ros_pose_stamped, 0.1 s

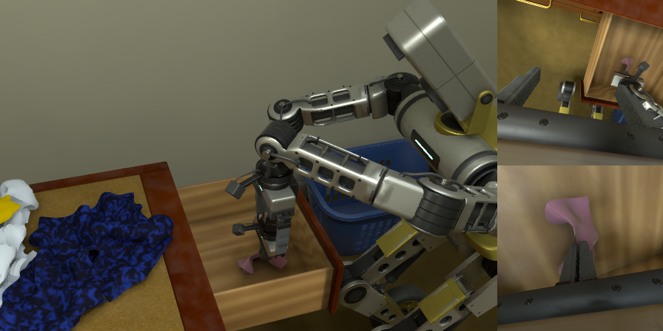R 436 -120 602, 1 -29 -96, 5 -96 29, 2. L 518 116 940, 0 0 -100, 0 -100 0, 110. Camera 853 943 1802, -25 -74 -62, -95 31 3
right_pose: {position: {x: 0.4363, y: -0.1203, z: 0.6021}, orientation: {x: 0.989, y: 0.026, z: 0.002, w: 0.148}}
right_gripper: {position: 0.0021}
left_pose: {position: {x: 0.5184, y: 0.1156, z: 0.9397}, orientation: {x: -1.000, y: 0.000, z: 0.000, w: 0.000}}
left_gripper: {position: 0.1100}

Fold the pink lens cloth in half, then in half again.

right_pose: {position: {x: 0.4357, y: -0.1059, z: 0.5905}, orientation: {x: 0.983, y: 0.025, z: 0.005, w: 0.182}}
right_gripper: {position: 0.0010}
left_pose: {position: {x: 0.5183, y: 0.1156, z: 0.9400}, orientation: {x: -1.000, y: 0.000, z: 0.000, w: 0.000}}
